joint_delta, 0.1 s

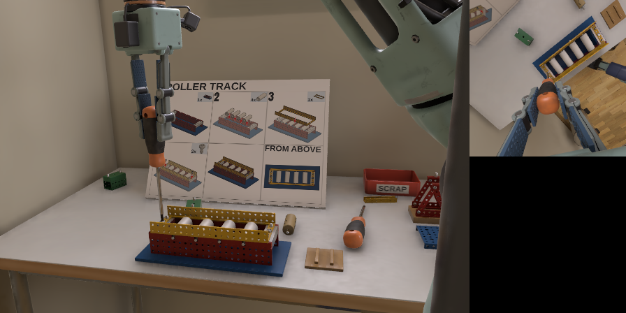R joints -66 32 -55 79 26 82 61, 479 267 223, 0 0 -100, -76 -65 0, 31. Torso joints 253. Base. Camera -208 274 347, 95 -19 -26, -21 -98 -3

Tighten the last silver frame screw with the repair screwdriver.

R465531429504547513757491 B500500500
